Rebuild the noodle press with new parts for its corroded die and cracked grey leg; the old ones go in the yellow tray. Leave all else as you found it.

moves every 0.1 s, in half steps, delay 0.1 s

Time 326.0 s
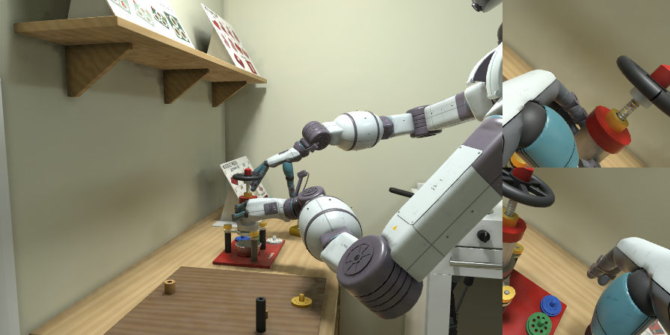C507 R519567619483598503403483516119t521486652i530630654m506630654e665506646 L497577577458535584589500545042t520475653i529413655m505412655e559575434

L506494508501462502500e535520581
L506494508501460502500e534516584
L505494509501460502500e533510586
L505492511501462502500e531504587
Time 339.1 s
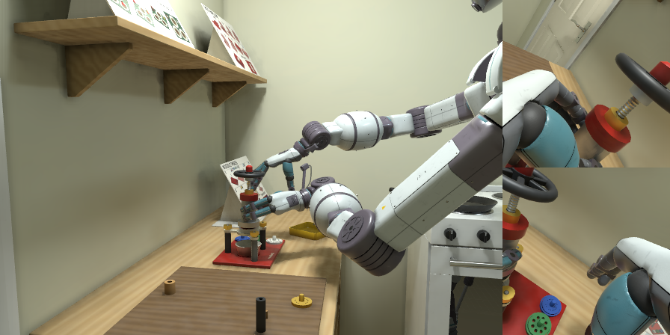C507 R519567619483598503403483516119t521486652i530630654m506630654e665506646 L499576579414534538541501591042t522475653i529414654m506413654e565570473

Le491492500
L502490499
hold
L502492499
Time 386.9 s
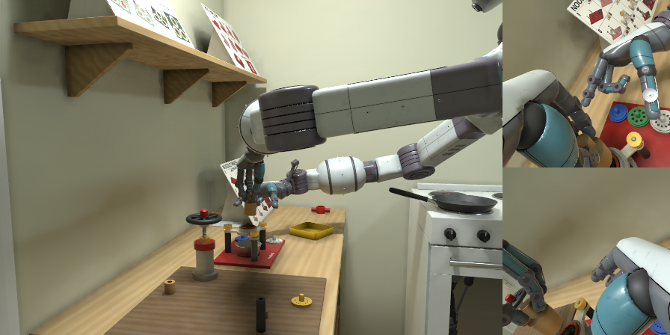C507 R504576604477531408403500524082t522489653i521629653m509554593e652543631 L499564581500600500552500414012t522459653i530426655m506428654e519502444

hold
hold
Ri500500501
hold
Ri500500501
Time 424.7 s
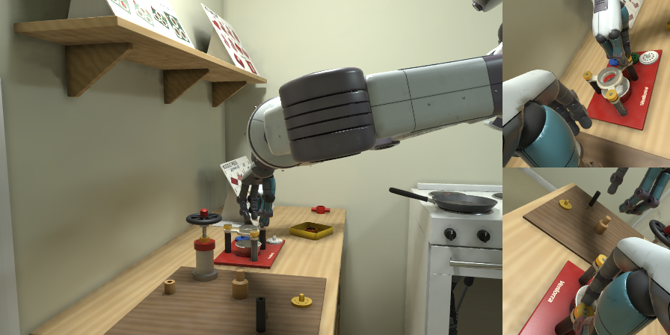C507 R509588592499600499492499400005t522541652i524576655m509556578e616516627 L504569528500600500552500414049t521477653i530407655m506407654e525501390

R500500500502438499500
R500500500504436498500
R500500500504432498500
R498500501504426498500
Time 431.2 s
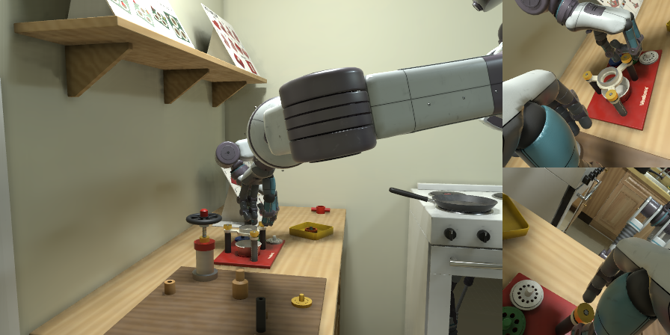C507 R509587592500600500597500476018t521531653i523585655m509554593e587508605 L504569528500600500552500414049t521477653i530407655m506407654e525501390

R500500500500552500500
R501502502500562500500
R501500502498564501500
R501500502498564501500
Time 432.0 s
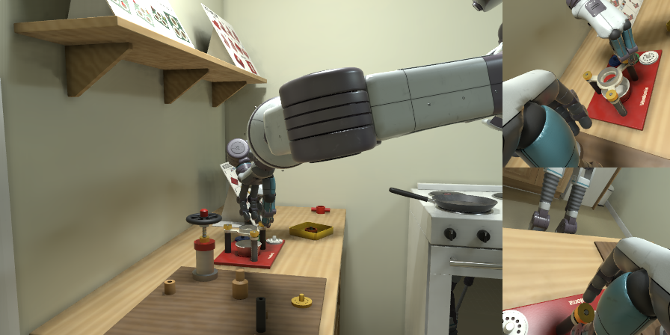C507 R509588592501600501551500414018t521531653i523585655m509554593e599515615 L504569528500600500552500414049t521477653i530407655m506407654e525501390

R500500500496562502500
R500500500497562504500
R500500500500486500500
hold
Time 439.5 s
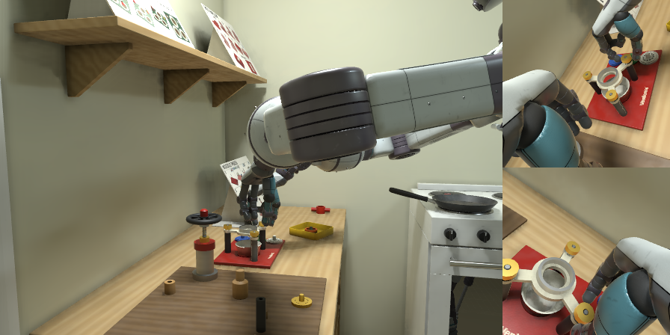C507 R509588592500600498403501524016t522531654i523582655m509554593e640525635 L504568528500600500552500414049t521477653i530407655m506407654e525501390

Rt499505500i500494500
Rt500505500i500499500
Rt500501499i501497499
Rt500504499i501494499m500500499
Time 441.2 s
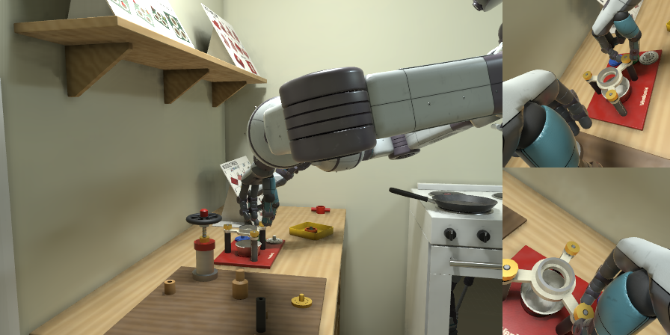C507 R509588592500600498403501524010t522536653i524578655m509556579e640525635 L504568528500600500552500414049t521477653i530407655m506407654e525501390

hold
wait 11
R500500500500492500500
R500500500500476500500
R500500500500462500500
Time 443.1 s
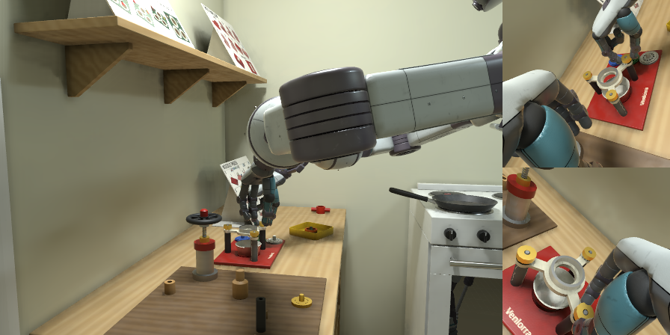C507 R509588592500600499401500486010t522537653i524578655m509556579e641521637 L504568528500600500552500414049t521477653i530407655m506407654e525501390

R500500500500462500500
R500500500497464499500
R500500500497464499500
R500500500500464500500
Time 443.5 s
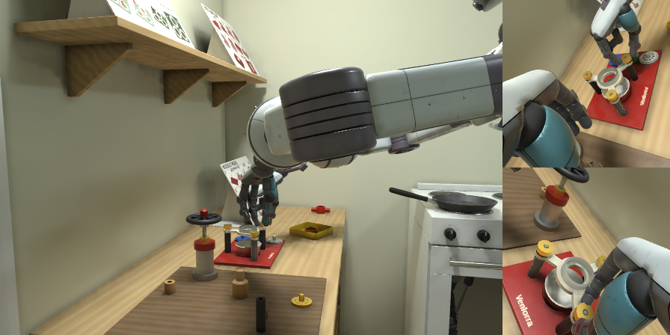C507 R509588592501600499409500459010t522537653i524578655m509556579e639520637 L504568528500600500552500414049t521477653i530407655m506407654e525501390

R500500500500464500500
R500500500499462498500
R500500500499452498500
R500500500500442500500
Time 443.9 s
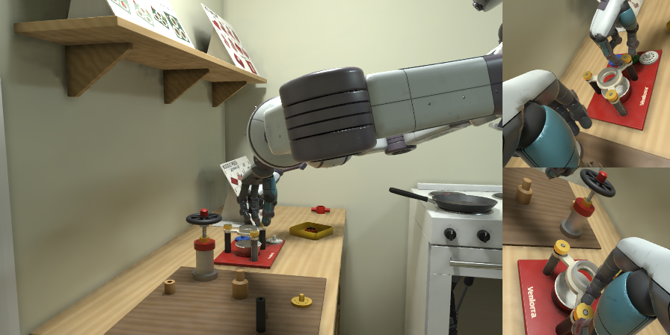C507 R509587592501600499425500434010t522537653i524578655m509556579e635521635 L504568528500600500552500414049t521477653i530407655m506407654e525501390

R500500500500438500500
R500500500501436497500
R500500500501436497500
R500500500502438499500
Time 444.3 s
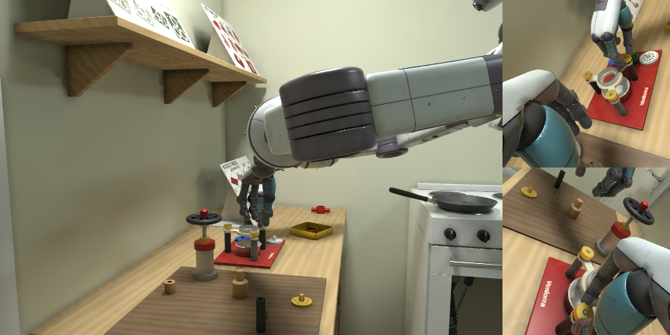C507 R509587592501600500463500407010t522537653i524578655m509556579e624524629 L504568528500600500552500414049t521477653i530407655m506407654e525501390

R500500500502440499500
R500500500501438497500
R500500500501436497500
R500500500504434498500
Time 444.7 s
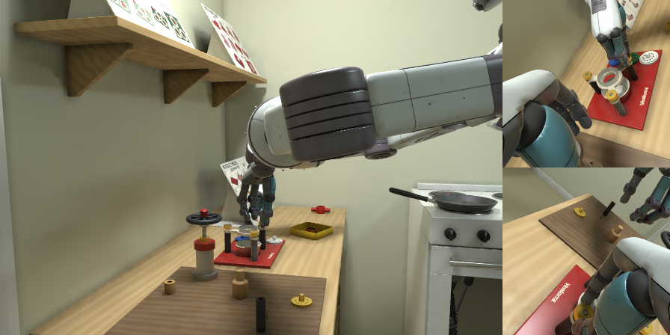C507 R509587592500600499502499400010t522537653i524578655m509556579e615524624 L504568528500600500552500414049t521477653i530407655m506407654e525501390

R500500500504432498500
R502500499504428498500
R502500499504424498500
R500500500505420497500
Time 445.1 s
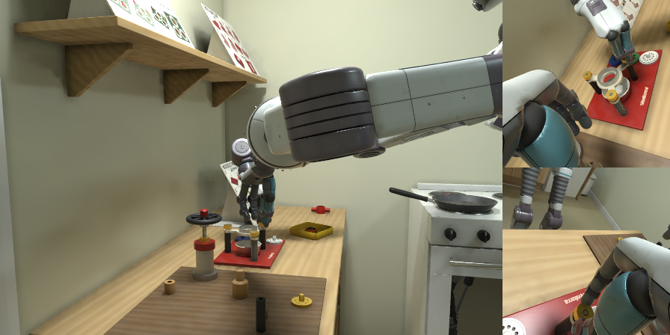C507 R509587592499600499557500418010t522536653i524578655m509556579e599520613 L504568528500600500552500414049t521477653i530407655m506407654e525501391

R500500500505432497500
R500500500504452498500
R500500500504464498500
R501500502504468500500
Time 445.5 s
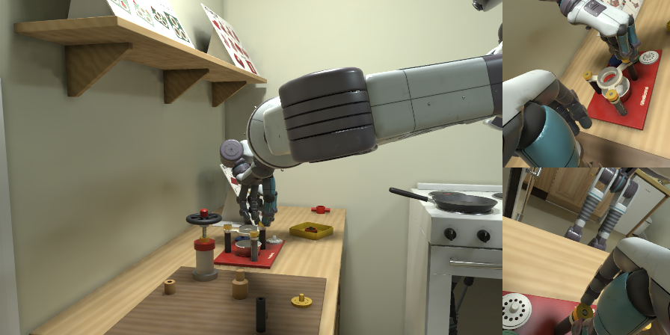C507 R509587592500600500584500446010t522536653i524577655m509556579e592518607 L504568528500600500552500414049t521477653i530407655m506407654e525501390

R501500502504468500500
R500500500503468501500
R500500500502468499500
R500500500502470499500
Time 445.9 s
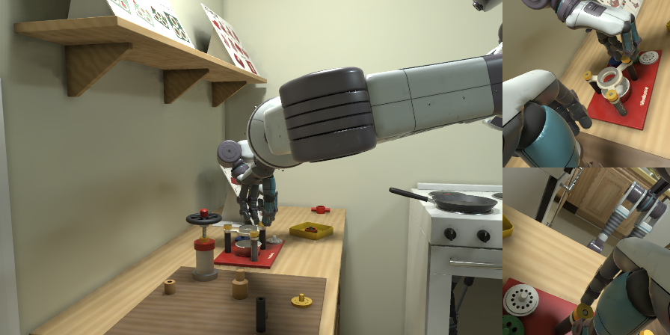C507 R509587592500600501595501467010t522536653i524577655m509556579e590517605 L504568528500600500552500414049t521477653i530407655m506407654e525501390

R500500500502480499500
hold
hold
R500500500500500500500
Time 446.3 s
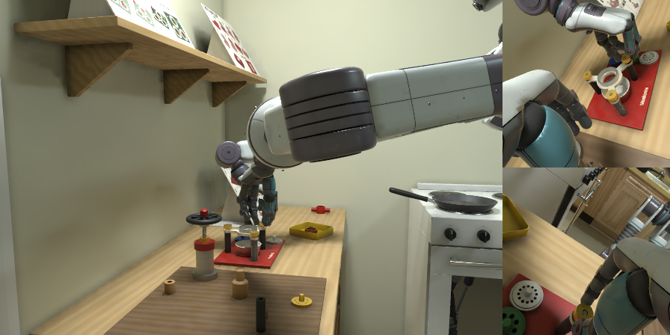C507 R509587592500600501597500476010t522536653i524577655m509556579e589516605 L504568528500600500552500414049t521477653i530407655m506407654e525501390

Rt499509497i501490497
R500498500e499490503
Re497484504
hold
R500500500
hold
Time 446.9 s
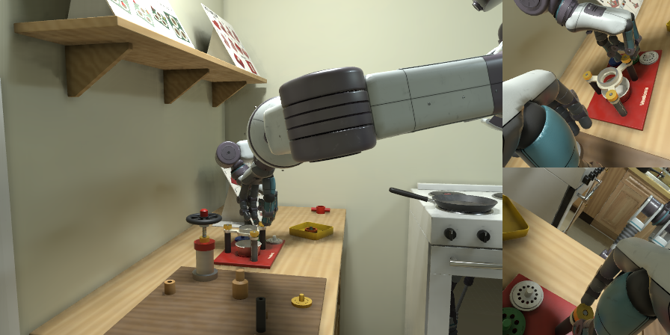C507 R509587592500600501597500476010t521536653i524577655m509556579e589514605 L504568528500600500552500414049t521477653i530407655m506407654e525501390

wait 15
R500500500t501506499i501494499
Rt500501500i500499500
Rt500499500i500501500
hold
Rt500499500i500501500
Rt500499500
Rt500496500i499504500
Rt500493500i499509499m500499506
Rt500490500i498511499m500498509
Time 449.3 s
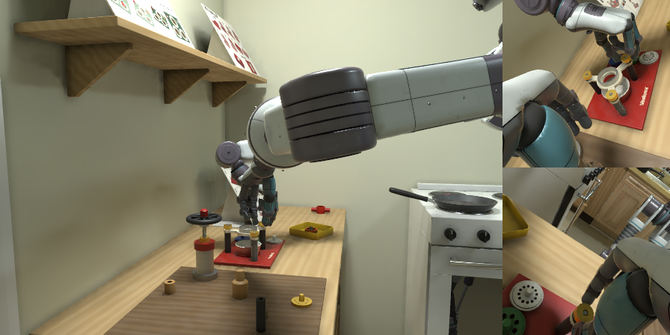C507 R509587592500600501597501476016t521532653i523581655m509556579e589514605 L504569528500600500552500414049t521477653i530407655m506407654e525501390

Rt500489500i499511500m500498509
Rt500493500i499508500m499500507
Rt500497500m499501505
hold
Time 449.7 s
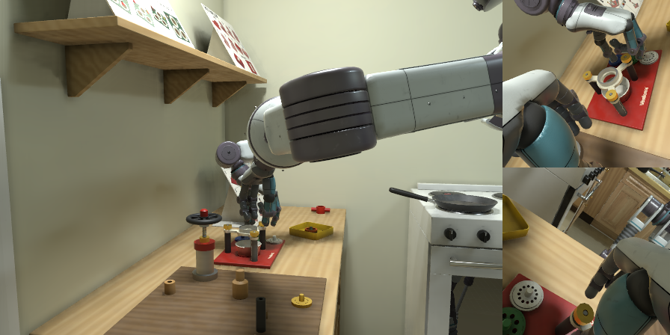C507 R509587592500600501597501476033t521521653i521595655m508554591e589514605 L504568528500600500552500414049t521477653i530407655m506407654e525501390

hold
Rm500500501
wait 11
R500500500500510500500
R500500500500534500500
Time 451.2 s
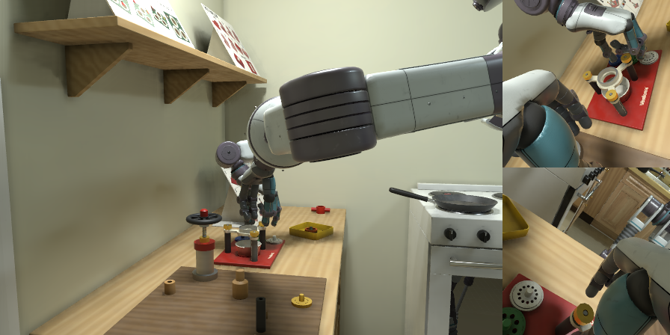C507 R509587592500600501596501473034t521521653i521596655m508554592e589514605 L504568528500600500552500414049t521477653i530407655m506407654e525501390

R500500500500554500500
R499500503500562500500
R499500503498564501500
R501500502498564501500
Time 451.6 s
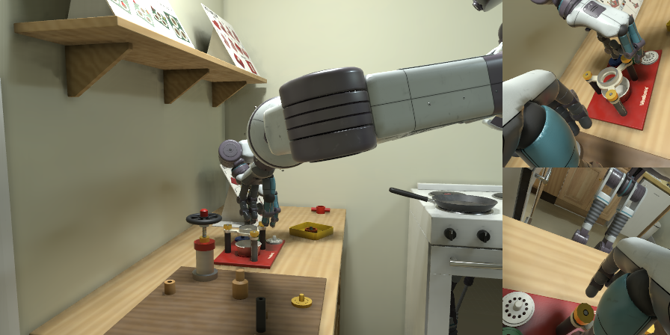C507 R509587592501600502577501436034t521521653i521596655m508554592e593518608 L504568528500600500552500414049t521477653i530407655m506407654e525501390

R501500502498562501500
R498498501498562501500
R500500500498564501500
R500500500498564501500
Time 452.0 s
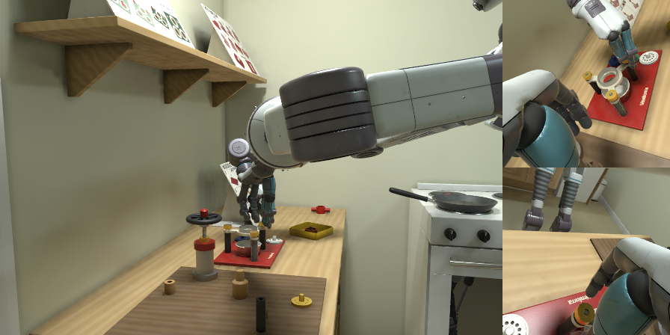C507 R509587592502600502540501408034t521521653i521596655m508554592e602522615 L504568528500600500552500414049t521477653i530407655m506407654e525501390

R501500502497564504500
R501500502497564504500
R501500502498564501500
R500498500498562501500
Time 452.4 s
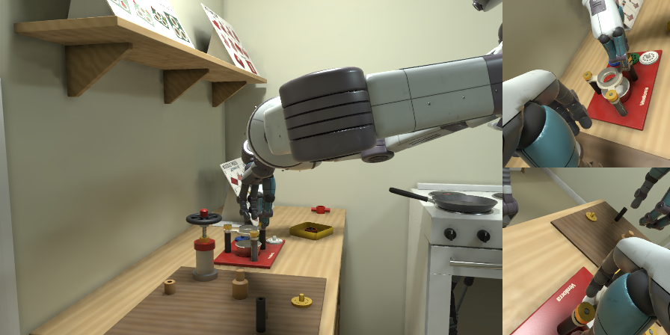C507 R509588592502600501494501400034t521521653i521596655m508554592e615527622 L504568528500600500552500414049t521477653i530407655m506407654e525501390

R499498498499560503500
R500500500499562503500
R502500499499562503500
R500498500497562504500
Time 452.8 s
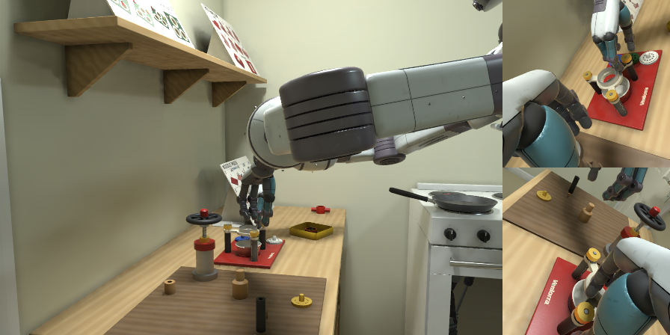C507 R509588592503600501451502413033t521521653i522594654m508554592e628529628 L504568528500600500552500414049t521477653i530407655m506407654e525501390

R499498498497562504500
R499500498499560503500
R499502498501558502500
R499502498501556502500
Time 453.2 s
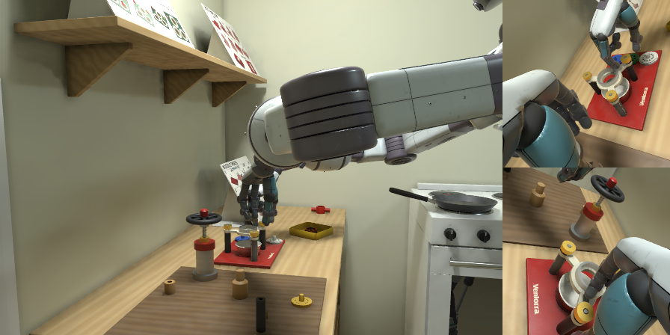C507 R509587593502600499418501442032t521521653i522593654m508554592e638529633 L504568528500600500552500414049t521477653i530407655m506407654e525501390

R501502497499550503500
R502500499499546503500
R500500500501544502500
R499500498500544500500
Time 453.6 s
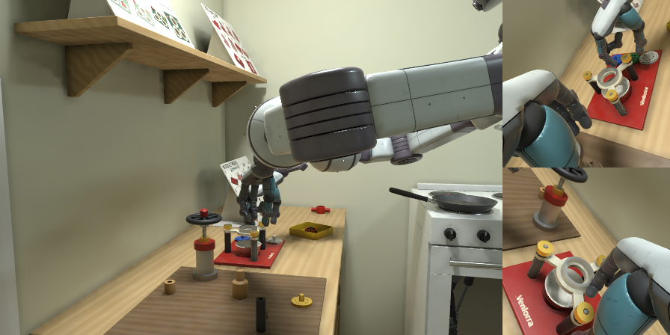C507 R509587592500600499403500474033t521521653i521595655m508554593e643530634 L504568528500600500552500414049t521477653i530407655m506407654e525501390

R499502498500544500500
R500500500502544499500
R500500500502546499500
R500502500503546501500
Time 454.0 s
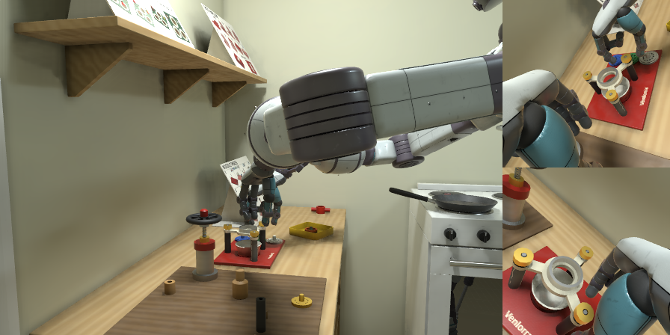C507 R509587592500600498400501507034t521521653i521595655m508554593e643534632 L504568528500600500552500414049t521477653i530407655m506407654e525501390

R500502500503536501500
R502500499502520499500
hold
R499502498
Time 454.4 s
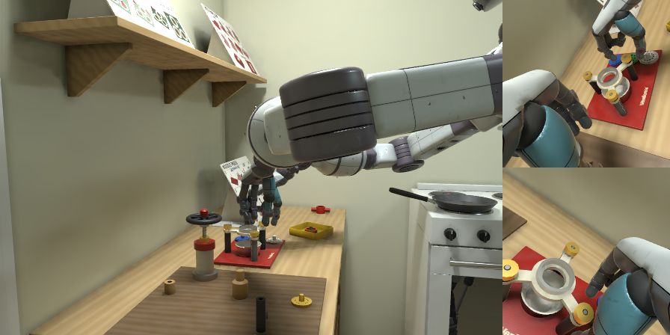C507 R509587592500600499403500525034t521521653i521595655m508554593e642536631 L504568528500600500552500414049t521477653i530407655m506407654e525501390

hold
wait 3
Rt500503500i500497500
R499500498t500505500i500495500
R500500500t500505500
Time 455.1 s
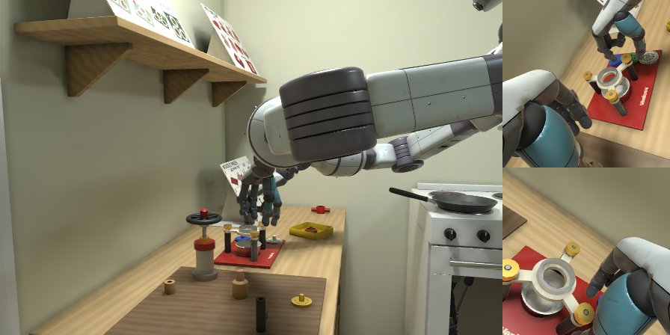C507 R509587592500600499403500524033t521521653i521595655m508554593e642536631 L504568528500600500552500414049t521477653i530407655m506407654e525501390

Rt500504500i500495500
Rt500504500i500495500
Rt500504500
Rt500504500i501495500
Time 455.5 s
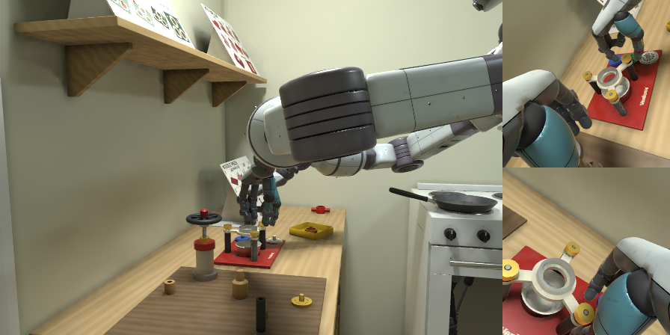C507 R509587592500600499403500524024t521527653i522589655m508554593e642536631 L504568528500600500552500414049t521477653i530407655m506407654e525501390

Rt500504500i501495500
Rt500504500i501495500
Rt500505500i500496500
Rt500505500i500496500
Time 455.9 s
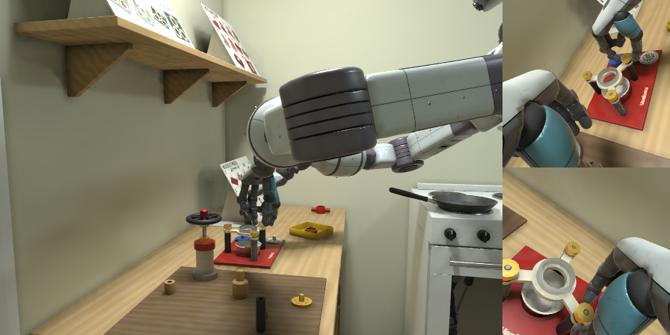C507 R509587592500600499403500524016t521532653i523582655m508554593e642536631 L504568528500600500552500414049t521477653i530407655m506407654e525501390

Rt500505500i500496500
Rt500505500i501495500
Rt500501500i500499500
Rt500504499i500496499m500500499
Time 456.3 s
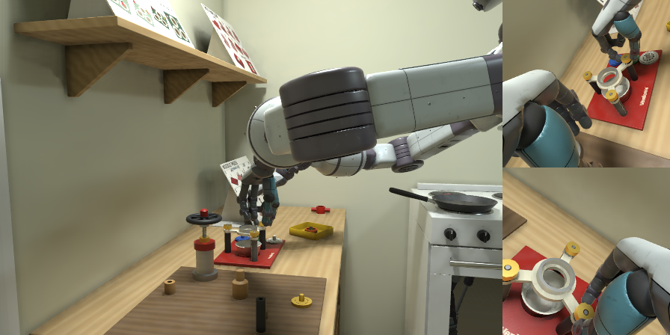C507 R509587592500600499403500524010t522536654i523580655m508554593e642536631 L504568528500600500552500414049t521477653i530407655m506407654e525501390

Rt501507498i501492498m500500496
Rt500509497i501491497
Rm500500496
Rt501510498i502490498m500500496
Rm500500496
Rm500500496
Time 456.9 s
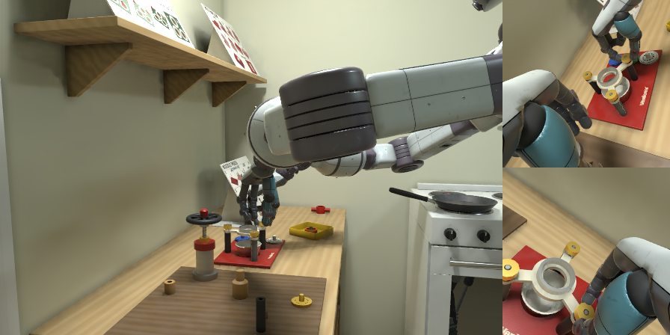C507 R509587592500600499403500524009t522537653i523579655m508554587e642536631 L504568528500600500552500414049t521477653i530407655m506407654e525501390

hold
Ri501490497m500500496
hold
Rm500500497
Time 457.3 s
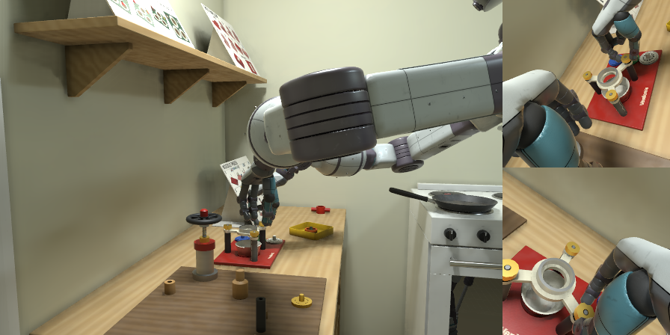C507 R509587592500600499403500524009t522537653i524578655m508555582e642536631 L504568528500600500552500414049t521477653i530407655m506407654e525501390

Rm500501498
hold
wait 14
R500500500500492500500
R500500500500474500500
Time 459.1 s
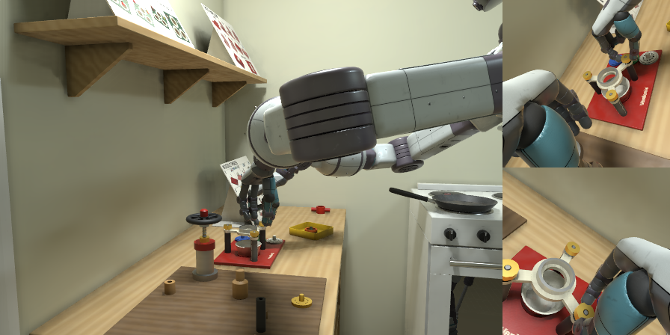C507 R509587592500600499403500524009t522537653i524578655m508556579e642536631 L504568528500600500552500414049t521477653i530407655m506407654e525501390

R500500500500462500500
R500500500498458501500
R500500500498456501500
R501500502498456501500
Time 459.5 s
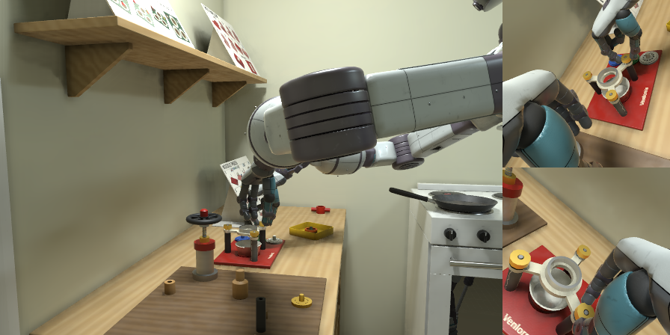C507 R509587592500600499400500501009t522537653i523579655m508556579e643533632 L504568528500600500552500414049t521477653i530407655m506407654e525501390

R500500500500458500500
R500500500500460500500
R500500500497460499500 L500500500
R500500500497462499500
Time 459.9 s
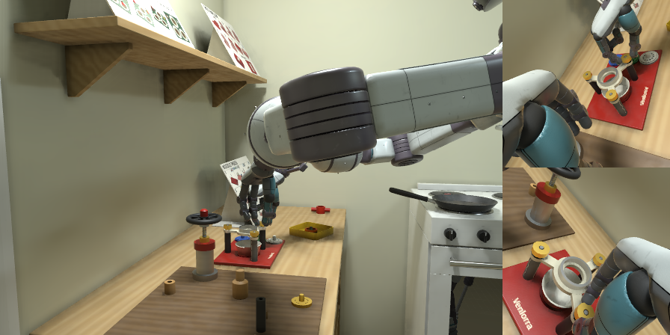C507 R509587592500600500406500466009t522537653i523579655m508556579e642530634 L504568528500600500552500414049t521477653i530407655m506407654e525501390

R500500500500462500500
R500500500500460500500
R501500502499454498500
R501500502499442498500
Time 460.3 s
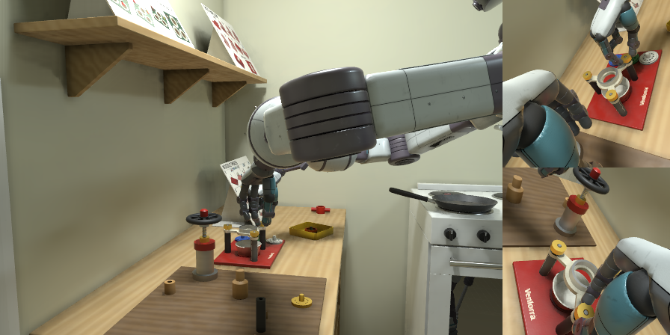C507 R509587592500600499420500441009t522537653i523579655m508556579e637530632 L504568528500600500552500414049t521477653i530407655m506407654e525501390

R500500500500434500500
R498500501500434500500
R498500501501436497500
R498500501501436497500
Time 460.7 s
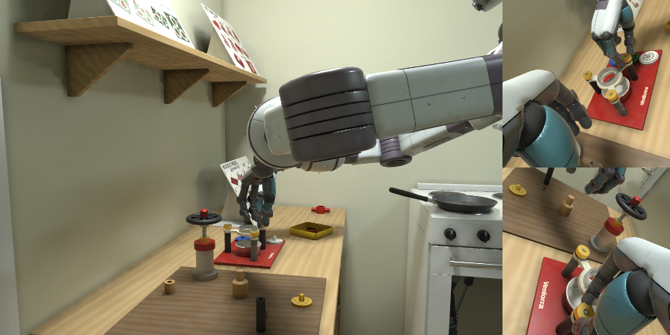C507 R509587592500600499455499411009t522538653i523579655m508556579e626531627 L504569528500600500552500414049t521477653i530407655m506407654e525501391

R498500501502436499500
R500500500502436499500
R500500500504434498500
R498500501504432498500
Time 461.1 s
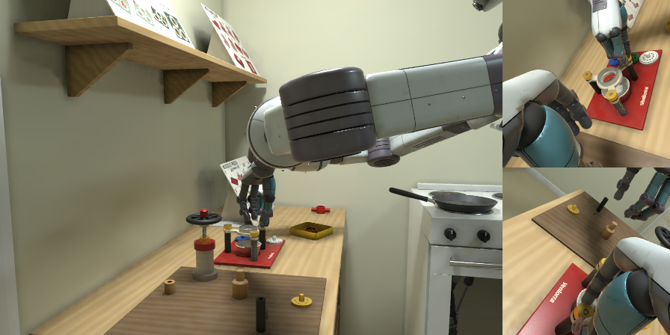C507 R509587592500600499501499400009t522538653i523579655m508556579e613529620 L504568528500600500552500414049t521477653i530407655m506407654e525501391

R498500501503432496500
R500500500503434496500
R500500500504438498500
R500500500504440500500t499510497m500500499
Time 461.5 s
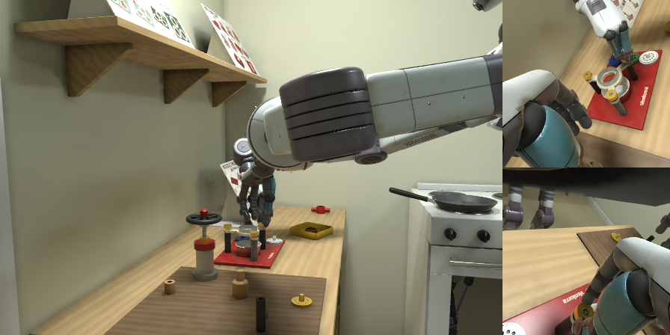C507 R509587592500600499548499412009t522537653i523579655m508556579e600525611 L504569528500600500552500414049t521477653i530407655m506407654e525501391

R500500500504442500500
R498500501504448498500
R498500501505458497500
R498500501504466498500
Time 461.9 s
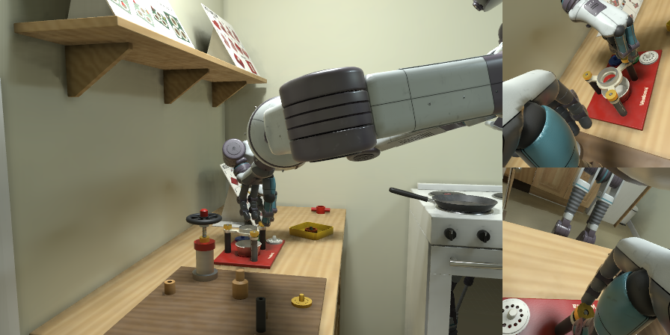C507 R509587592500600499578500438009t521537653i524579655m508555578e593522606 L504569528500600500552500414049t521477653i530407655m506407654e525501391

R500500500504468500500
R500500500504468500500
R500498500503468501500
R498500501502470499500
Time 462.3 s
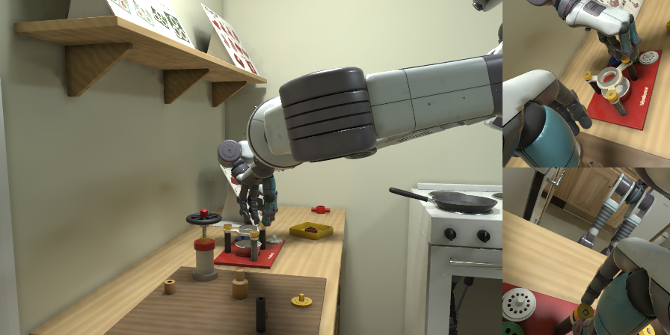C507 R509587592500600501591500458009t521537653i524578655m508555578e590519605 L504569528500600500552500414049t521477653i530407655m506407654e525501390

R498500501502470499500
R500498500502476499500
hold
hold
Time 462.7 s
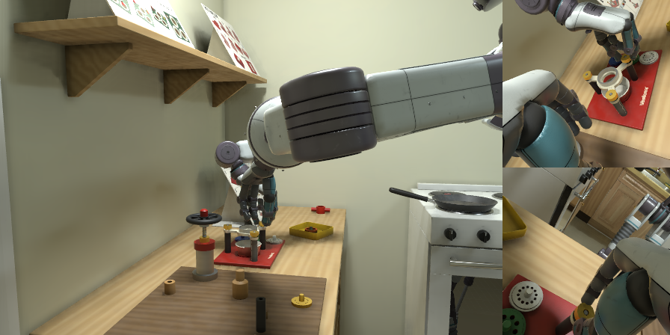C507 R509587592500600501597500475009t521537653i524579655m508555578e589515604 L504568528500600500552500414049t521477653i530407655m506407654e525501390

hold
hold
hold
R500498500e499488503
Re497484504
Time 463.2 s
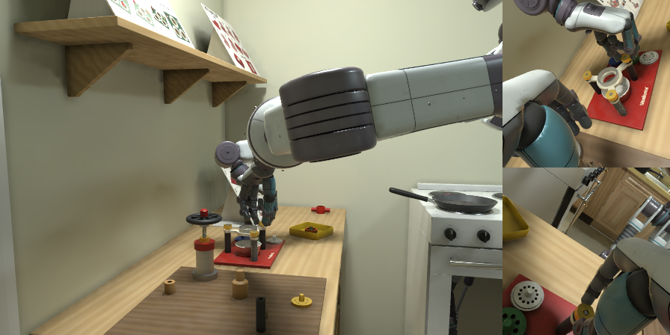C507 R509587592500600501597500476009t521537653i524579655m508555578e588514604 L504569528500600500552500414049t521477653i530407655m506407654e525501390

R500496500
R500500500
R500500500
hold
hold
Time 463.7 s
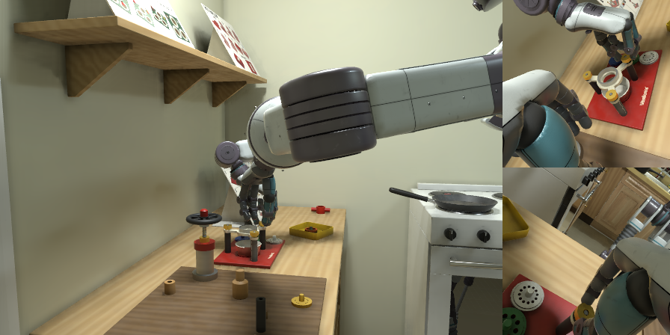C507 R509587592500600501597500476010t521537653i524579655m508555578e588513605 L504569528500600500552500414049t521477653i530407655m506407654e525501390

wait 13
Rt501506499i501494499
Rt500501500i500499500
R500500500t500499500i500501500
hold
Rt500499500i500501500
hold
Rt500496500i499504500
Rt500493500i499507500m500499506
Rt500490500i498510500m500498509
Rt501489500i499510500m500499511
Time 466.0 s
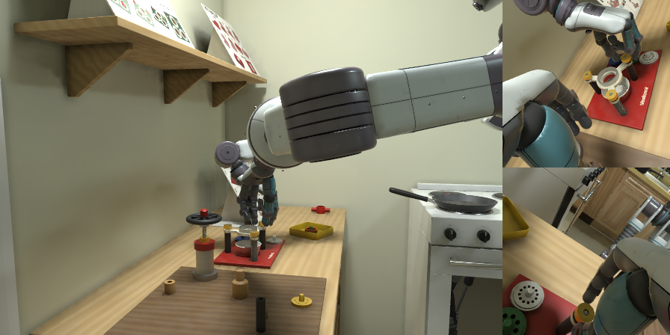C507 R509587592500600501597500476019t521530653i523586655m508554582e588513605 L504569528500600500552500414049t521477653i530407655m506407654e525501390

Ri499507499m500500504
Rt500496500m500500503
Rm500501503
Rm500501504
